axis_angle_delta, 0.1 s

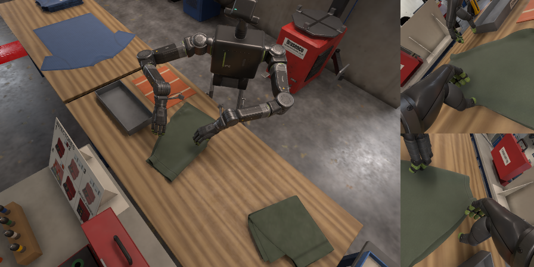R 540 -345 92, -1 -14 -99, 98 22 -4, 52, tips 15 13 124, 21 80 125, 4 81 125, -13 81 122, -27 83 109. L 541 -119 55, 3 -12 -99, -37 92 -12, 45, tips 15 -17 125, 21 -77 125, 4 -77 125, -13 -77 122, -27 -80 109. Base. Camera 1260 -80 1095, -59 -4 -81, -15 99 6

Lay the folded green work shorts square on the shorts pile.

right position: -3.0 0.7 -0.2; rotation: 0.24 -0.06 -0.97 8.3; gripper: 5.6; thumb: 0.0 -0.2 0.0; index: 0.0 0.2 0.0; middle: 0.0 0.2 0.0; ring: 0.0 0.2 0.0; little: 0.0 0.2 0.0
left position: 0.8 0.0 0.1; rotation: 0.16 0.04 0.99 7.1; gripper: 4.9; thumb: 0.0 0.1 0.0; index: 0.0 -0.1 0.0; middle: 0.0 -0.1 0.0; ring: 0.0 -0.1 0.0; little: 0.0 -0.1 0.0
base: 0.0 0.0 0.0
